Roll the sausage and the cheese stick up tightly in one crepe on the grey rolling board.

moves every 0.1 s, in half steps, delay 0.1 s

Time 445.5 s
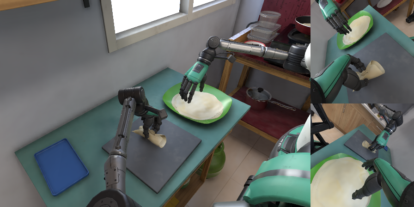C540 R546631422500600500432500426088t514496625i521599626m504599626r487599622l473597606e639586419 L497640375490599486442483420026t515475624i524433625m507433625r490459563l479460556e485594281

L496504496510500491500
L497504497512500492500
L497506497512500492500
L497506497510500494500
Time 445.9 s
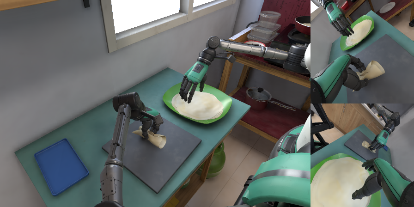C540 R546631422500600500432500426088t514496625i521599626m504599626r487599622l473597606e639587419 L497640374495600493442492419026t515475624i524434625m507433625r490459563l479460556e485596277

L497504497509500492500
L497506497510500491500
L497506497510500491500
L496504496510500494500
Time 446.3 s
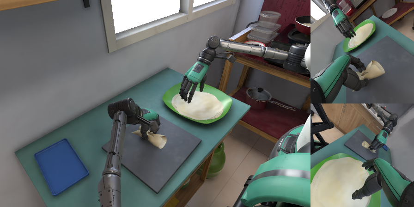C540 R546631422500600500432500426088t514496625i521599626m504599626r487599622l473597606e639586419 L497641374501600501441502419026t515475624i524434625m507433625r490459563l479460556e485598273

L496504496510500494500
L497506497512500492500
L497506497510500491500
L499506496509500492500
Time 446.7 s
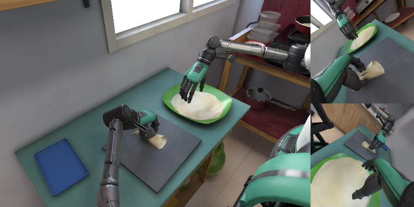C540 R546631422500600500432500426088t514496625i521599626m504599626r487599622l473597606e639586419 L496641374506599509442511420026t515474624i524434625m507433625r490459563l479460556e486600269

L499506496510500494500
L499506496512500492500
L496506496510500491500
L496506496509500492500
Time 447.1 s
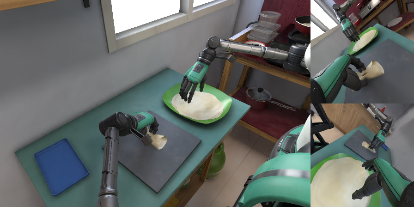C540 R546631422500600500432500426088t514496625i521599626m504599626r487599622l473597606e639586419 L496641373513597518443522421026t515474624i524434625m507433625r490459563l479460556e487602265

L498504494509500495500t500497500r500500501l500501501
L499504496506500495500t500500499i500498500m500499500r500500502l500500502
L498504494503500497500t500503500i500497500m500497500l500501503
L496502493503500497500t500502500m499498500r500500502l500500502
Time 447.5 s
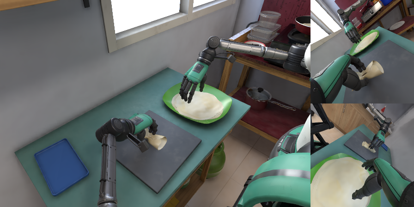C540 R546631422500600500432500426088t514496625i521599626m504599626r487599622l473597606e639587419 L496642372517596524444529422027t515474624i524432625m507432626r490459564l479460558e488604263

L495500494504500496500t500503500i500497500m499498500
L495500494507500496500t500501500r500501501
L496502496507500496500i499500500
L497504497i500501500m500501500
